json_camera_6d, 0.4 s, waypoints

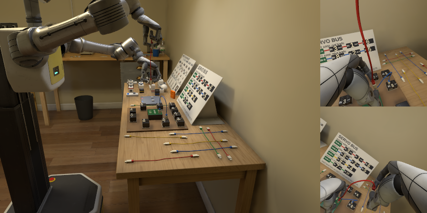R -40 -293 1098, -1 94 35, 99 -3 12, 0, tips 18 40 122, 19 63 123, 7 49 68, -12 47 60. L -52 -131 1215, 1 99 -11, -99 -1 -17, 16, tips 16 -28 122, 18 -73 123, 7 -47 80, -11 -43 71. Base. Camera 1285, 1 -94 -35
{"right": {"position": [-0.040, -0.293, 1.098], "rotation": [-0.121, -0.345, 0.931, 0.993, -0.033, 0.117], "gripper": 0.000, "thumb": [0.018, 0.040, 0.122], "index": [0.019, 0.063, 0.123], "middle": [0.007, 0.049, 0.068], "ring": [-0.012, 0.047, 0.060]}, "left": {"position": [-0.052, -0.131, 1.215], "rotation": [0.172, -0.111, -0.979, -0.985, -0.008, -0.172], "gripper": 0.016, "thumb": [0.016, -0.028, 0.122], "index": [0.018, -0.073, 0.123], "middle": [0.007, -0.047, 0.080], "ring": [-0.011, -0.043, 0.071]}, "base": [0.000, 0.000, 0.000]}

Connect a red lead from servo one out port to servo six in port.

{"right": {"position": [-0.040, -0.293, 1.097], "rotation": [-0.121, -0.345, 0.931, 0.993, -0.033, 0.117], "gripper": 0.000, "thumb": [0.020, 0.066, 0.108], "index": [0.024, 0.040, 0.108], "middle": [0.007, 0.048, 0.068], "ring": [-0.011, 0.046, 0.060]}, "left": {"position": [-0.052, -0.131, 1.217], "rotation": [0.202, -0.126, -0.971, -0.979, 0.011, -0.205], "gripper": 0.016, "thumb": [0.017, -0.028, 0.122], "index": [0.018, -0.073, 0.123], "middle": [0.007, -0.047, 0.080], "ring": [-0.011, -0.043, 0.072]}, "base": [0.001, 0.000, 0.000]}
